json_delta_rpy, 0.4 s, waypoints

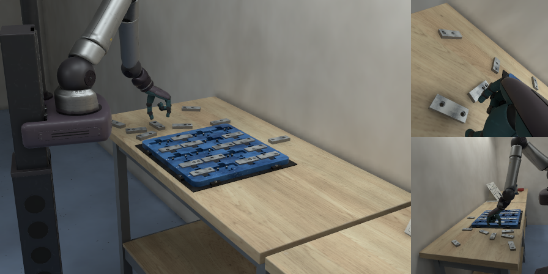R 384 376 60, 0 -1 -100, 98 19 0, 34, tips 15 13 124, 15 81 125, 6 43 74, -10 40 66, -21 39 60. Base. Camera -11 -1737 810, 25 90 -37, 96 -26 0

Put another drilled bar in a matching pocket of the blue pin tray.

{"arm": {"position": {"x": -7.9, "y": 29.3, "z": 0.3}, "rotation": {"roll": 0.5, "pitch": -0.1, "yaw": 6.5}, "thumb": {"thumb_x": -0.4, "thumb_y": -0.4, "thumb_z": 0.0}, "index": {"index_x": -0.3, "index_y": -0.3, "index_z": 0.0}, "middle": {"middle_x": 0.0, "middle_y": 0.0, "middle_z": -0.5}, "ring": {"ring_x": 0.0, "ring_y": 0.0, "ring_z": 0.1}, "little": {"little_x": 0.4, "little_y": 0.1, "little_z": 0.0}}, "base": {"forward": -0.1, "left": 0.5, "turn_left": 0.0}}
